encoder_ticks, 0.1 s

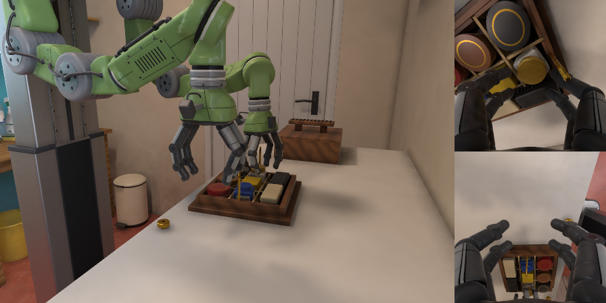R joints 7 -1 62 53 118 150 -72, 534 -252 149, 0 0 -100, -100 -6 0, 61, tips 19 -38 146, 18 38 147, -18 37 147, -18 -38 146. L joints -16 1 49 54 139 122 37, 547 61 71, 9 -5 -99, 45 89 0, 56, tips 18 37 147, 18 -35 146, -18 -34 147, -18 34 147. Torso joints 845. Base. Camera 763 -740 333, -36 90 -26, 93 37 0
2125,2034,2750,2657,3389,3757,1225,61,19,-38,146,18,38,147,-18,37,147,-18,-38,146,1869,2056,2611,2662,3632,3434,2471,56,18,37,147,18,-35,146,-18,-34,147,-18,34,147,845,0,0,2048

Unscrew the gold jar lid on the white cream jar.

2125,2034,2749,2657,3389,3757,1226,60,18,-39,146,18,38,147,-18,37,146,-18,-37,146,1870,2057,2612,2656,3637,3431,2433,55,18,35,147,18,-36,147,-18,-35,147,-18,35,147,845,0,0,2048
